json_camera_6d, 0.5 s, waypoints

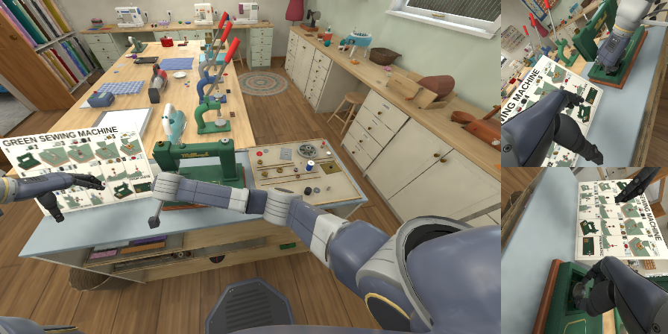R -293 94 645, 13 27 95, -95 -24 20, 15, tips 15 26 124, 15 68 125, 6 45 65, -10 42 57, -21 42 52. L -508 103 500, 0 64 77, -45 68 -58, 96, tips 15 12 123, 21 -106 124, 4 -106 125, -13 -107 122, -28 -104 102. Base. Head -11 50. Camera 624, 0 -64 -76
{"right": {"position": [-0.293, 0.094, 0.645], "rotation": [-0.288, 0.930, -0.228, -0.949, -0.245, 0.200], "gripper": 0.015, "thumb": [0.015, 0.026, 0.124], "index": [0.015, 0.068, 0.125], "middle": [0.006, 0.045, 0.065], "ring": [-0.010, 0.042, 0.057], "little": [-0.021, 0.042, 0.052]}, "left": {"position": [-0.508, 0.103, 0.500], "rotation": [0.894, 0.344, -0.286, -0.447, 0.684, -0.576], "gripper": 0.096, "thumb": [0.015, 0.012, 0.123], "index": [0.021, -0.106, 0.124], "middle": [0.004, -0.106, 0.125], "ring": [-0.013, -0.107, 0.122], "little": [-0.028, -0.104, 0.102]}, "base": [0.000, 0.000, 0.000], "head": [-0.200, 0.869]}

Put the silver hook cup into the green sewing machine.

{"right": {"position": [-0.293, 0.104, 0.655], "rotation": [-0.287, 0.930, -0.228, -0.949, -0.244, 0.199], "gripper": 0.000, "thumb": [0.016, 0.032, 0.123], "index": [0.016, 0.063, 0.124], "middle": [0.006, 0.045, 0.065], "ring": [-0.010, 0.042, 0.057], "little": [-0.021, 0.042, 0.053]}, "left": {"position": [-0.508, 0.103, 0.500], "rotation": [0.894, 0.344, -0.285, -0.447, 0.684, -0.576], "gripper": 0.096, "thumb": [0.015, 0.012, 0.123], "index": [0.021, -0.106, 0.124], "middle": [0.004, -0.106, 0.125], "ring": [-0.013, -0.107, 0.122], "little": [-0.028, -0.104, 0.102]}, "base": [0.000, 0.000, 0.000], "head": [-0.199, 0.869]}
